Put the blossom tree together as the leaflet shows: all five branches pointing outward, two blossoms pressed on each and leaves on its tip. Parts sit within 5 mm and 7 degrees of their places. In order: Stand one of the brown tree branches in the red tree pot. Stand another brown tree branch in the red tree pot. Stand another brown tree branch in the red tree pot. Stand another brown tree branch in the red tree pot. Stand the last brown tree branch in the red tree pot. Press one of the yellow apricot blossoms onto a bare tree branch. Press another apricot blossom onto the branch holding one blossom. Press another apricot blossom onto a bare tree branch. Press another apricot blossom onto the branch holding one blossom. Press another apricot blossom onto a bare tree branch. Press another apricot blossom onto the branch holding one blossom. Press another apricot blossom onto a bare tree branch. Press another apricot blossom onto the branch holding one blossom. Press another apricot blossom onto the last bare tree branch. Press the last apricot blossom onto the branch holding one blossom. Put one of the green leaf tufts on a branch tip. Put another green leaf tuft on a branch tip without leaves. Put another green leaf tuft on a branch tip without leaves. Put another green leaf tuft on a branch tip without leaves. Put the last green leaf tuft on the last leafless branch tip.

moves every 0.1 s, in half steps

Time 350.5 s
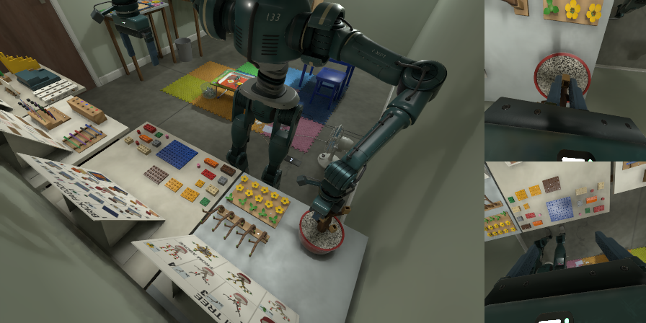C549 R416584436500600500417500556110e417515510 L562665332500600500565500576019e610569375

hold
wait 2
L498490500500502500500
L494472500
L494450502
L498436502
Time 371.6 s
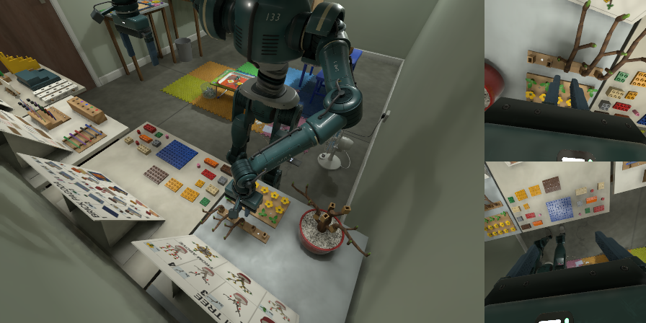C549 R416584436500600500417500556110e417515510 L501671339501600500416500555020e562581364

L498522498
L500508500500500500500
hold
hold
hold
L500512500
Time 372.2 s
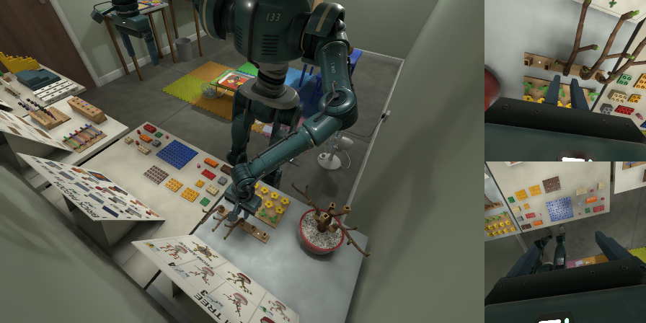C549 R416584436500600500417500556110e417515510 L501674339500600500417500555020e560582365

L498528500
L498542502500502500500
L500548502
L500542500
L500530500
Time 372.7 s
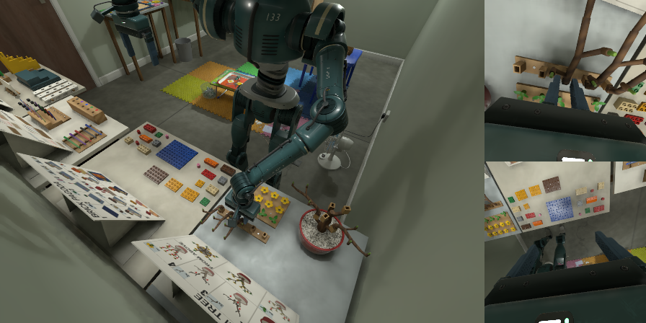C549 R416584436500600500417500556110e417515510 L501685339500600500417500556020e557589367

L500516500
hold
hold
L500500500500500500486
hold
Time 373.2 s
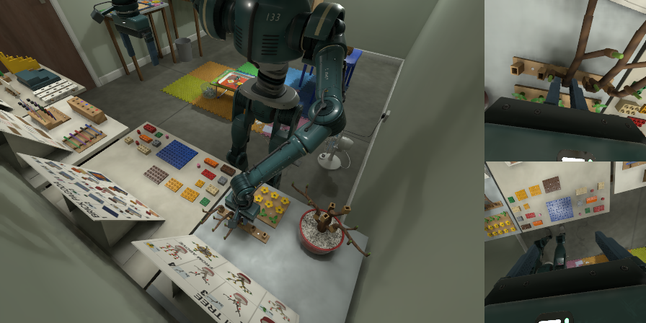C549 R416584436500600500417500556110e417515510 L501686339500600500417500556013e556590367

hold
hold
hold
L500488500
L500470500
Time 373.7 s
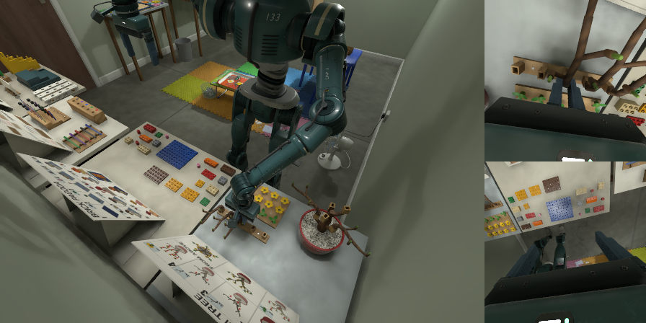C549 R416584436500600500417500556110e417515510 L500684339500600500417500556011e557590367

L502440500500504500500
L506412500500510500500e533444483
L520396498500530500500e549434484
L536396499500554500500e563438489
L546406500502568500500e566446495
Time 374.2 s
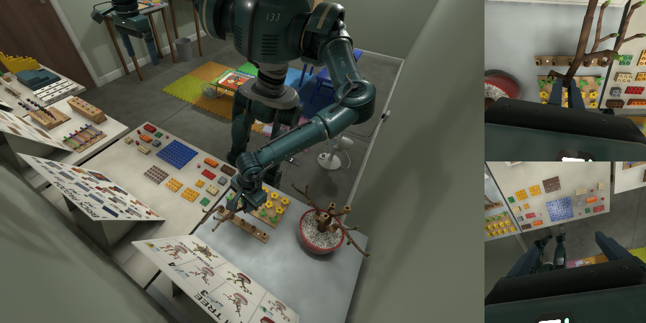C549 R416584436500600500417500556110e417515510 L506660338500600499436500577011e568576363

L550420500502574500500e560454499
L552434498502574498500
L552444500500574498500
L552450500500574500500
L554454500500574500500
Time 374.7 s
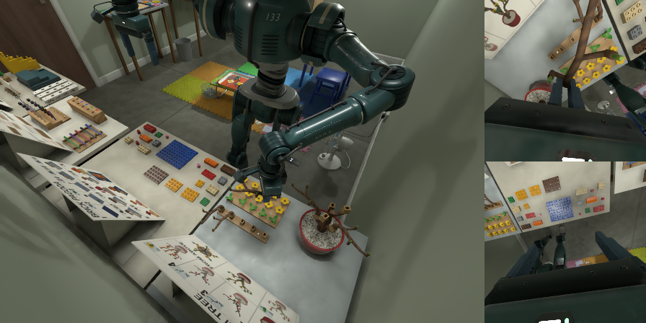C549 R416584436500600500417500556110e417515510 L519644337500600500498500600011e584567364

L554456500502574500500
L554458500502574498500e549482516
L554462500500574500500e552482520
L558468497500574500500e552486522
L562472497500574498500
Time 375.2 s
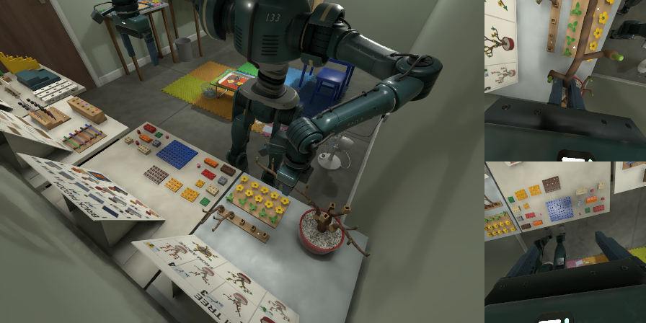C549 R416584436500600500417500556110e417515510 L534634336500600500562500579011e599563369

L560472495500574500500
L564476497500576500500
L568482496500576500500
L572490498500574498500
L574498500500574500500
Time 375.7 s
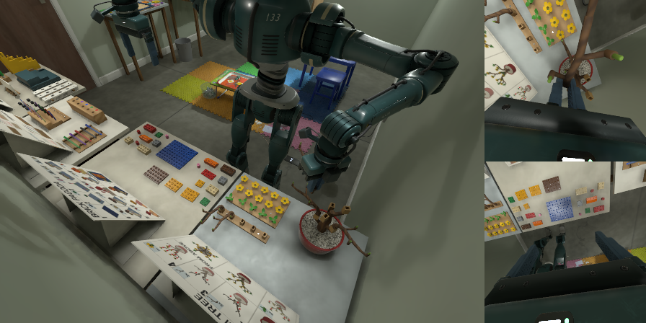C549 R416584436500600500417500556110e417515510 L552629335500600500598500522011e612564376

L580512499500574500500
L586528499500574500500
L576548498500566498500
L556564497500552498500
L532560499500534500500
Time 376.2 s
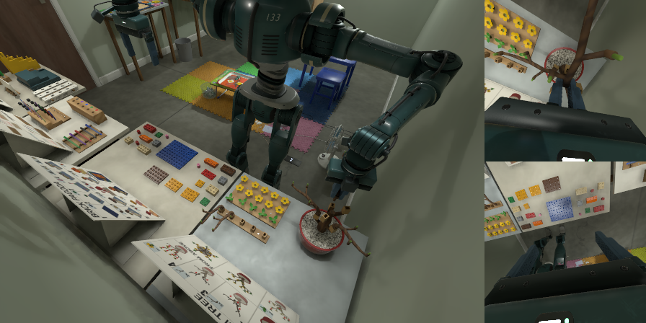C549 R416584436500600500417500556110e417515510 L570640335500600500594500465011e623567385

L512540501500516500500
L502518500
L500506500
L500502500500500500500
hold
hold
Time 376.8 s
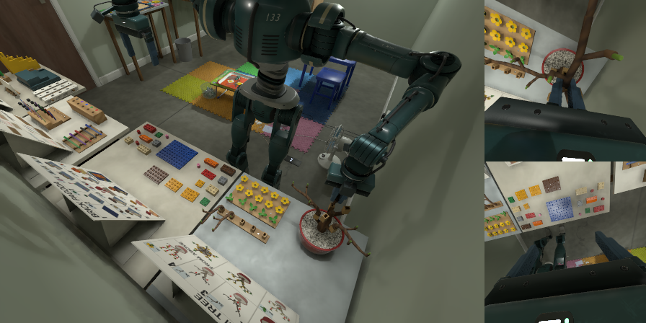C549 R416584436500600500417500556110e417515510 L570644335500600500592500462011e623568385

L500504500
L500508500
L500512500
L500514500
L500518500
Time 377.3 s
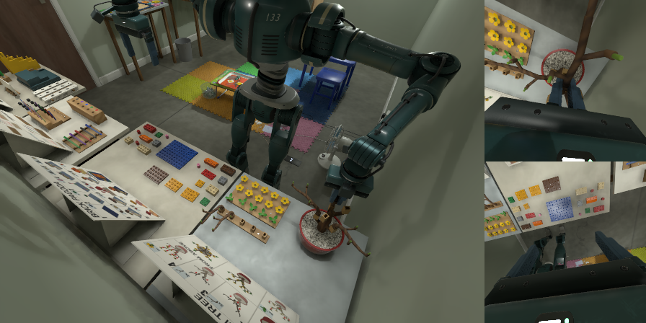C549 R416584436500600500417500556110e417515510 L570646335500600500592500462011e623568385

L500522500
L500522500
L500520500
L500512500
L500506500
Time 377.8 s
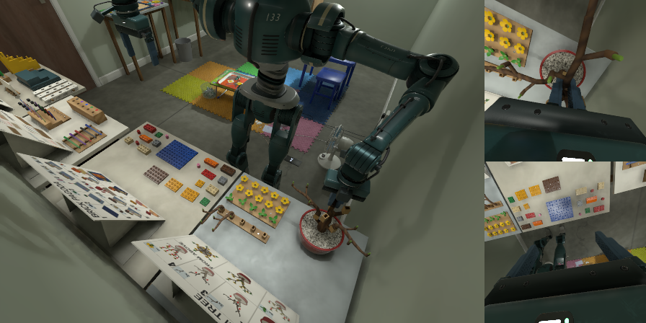C549 R416584436500600500417500556110e417515510 L570651335500600500592500462011e622569384

hold
hold
L500502498
hold
hold
hold
L500500500500500500500
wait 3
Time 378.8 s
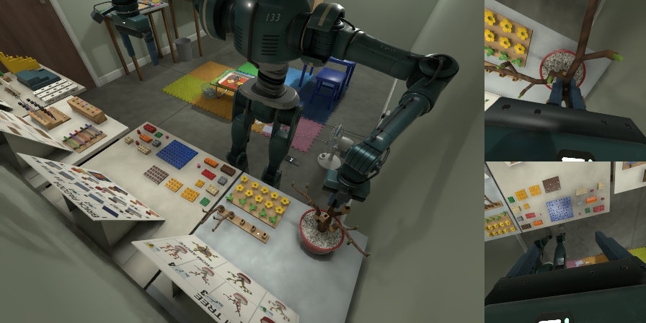C549 R416584436500600500417500556110e417515510 L570651335500600501592500462011e622569384

L500500500500500500515
L500500500500500500509
hold
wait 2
L500490500
L500474500498502502500
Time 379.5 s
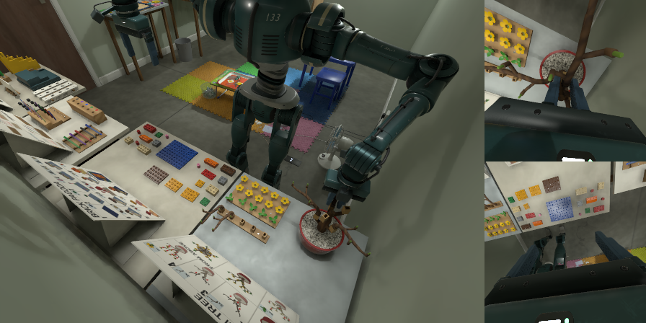C549 R416584436500600500417500556110e417515510 L570650335500600501592500462020e622569384

L500454500
L498440500500498500500
L480436502502488500500
L456442504502474500500
L428450508500456500500
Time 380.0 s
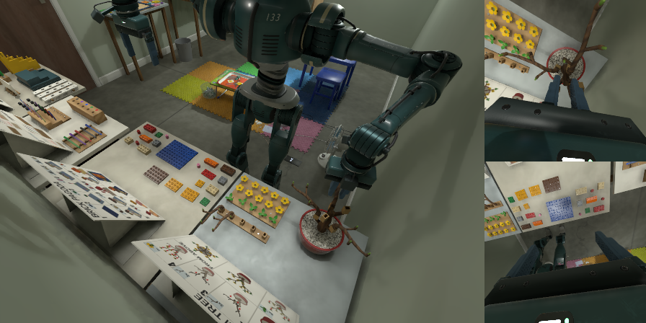C549 R416584436500600500417500556110e417515510 L566636335499600500595501470020e623567384

L410460509500438498500
L408476509500430500500
L412490509500428500500e447488460
L420502509500426500500e445488462
L424506506500426500500
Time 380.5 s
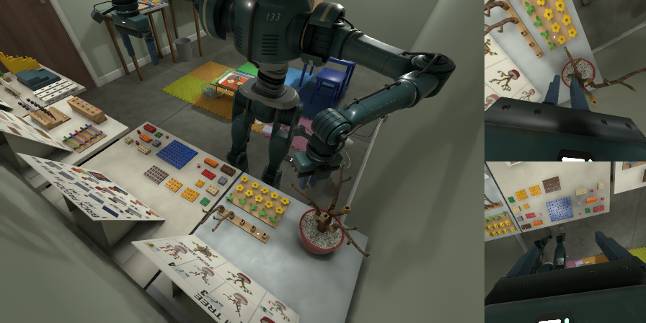C549 R416584436500600500417500556110e417515510 L544630338500600499595500531020e609565374

L430514508500428500500
L432516506500428502500
L436522505500426502500
L436524505500426500500
L438526505500428500500e442504479
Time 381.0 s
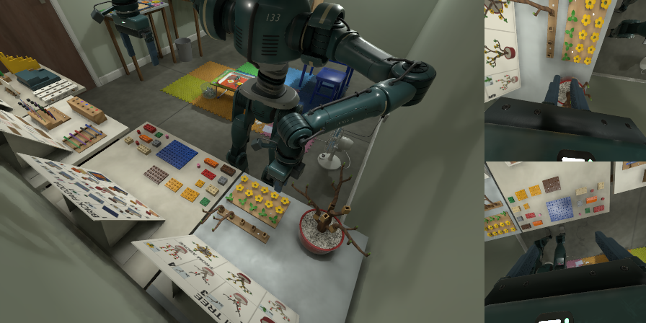C549 R416584436500600500417500556110e417515510 L526635340500600500556500583020e595566367

L438528505500428500500e446504482
L440532507500426500500e447508484
L443534509500426500500
L440538505498426502500
L442542505498428500500
